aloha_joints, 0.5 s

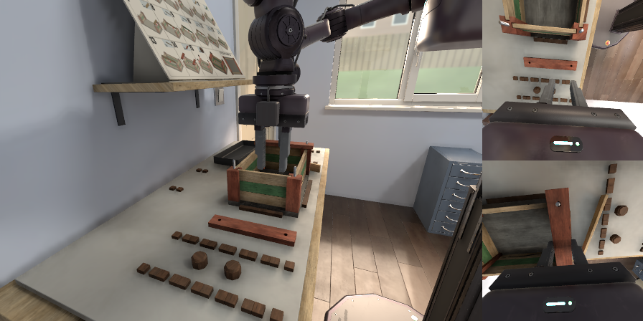R joints 78 9 -103 80 -74 -9 156, 452 10 126, 0 0 -100, 9 -100 0, 33. L joints 93 75 -114 116 -71 -9 45, 377 334 176, 0 0 -100, -100 -8 0, 30. Torso joints 946. Camera 251 702 323, 43 -83 -34, -89 -45 -3
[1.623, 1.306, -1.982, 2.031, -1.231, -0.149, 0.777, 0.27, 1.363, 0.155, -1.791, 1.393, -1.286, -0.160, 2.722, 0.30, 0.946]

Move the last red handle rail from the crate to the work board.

[1.623, 1.306, -1.982, 2.031, -1.231, -0.150, 0.777, 0.27, 1.379, 0.162, -1.776, 1.411, -1.307, -0.153, 2.733, 0.00, 0.946]
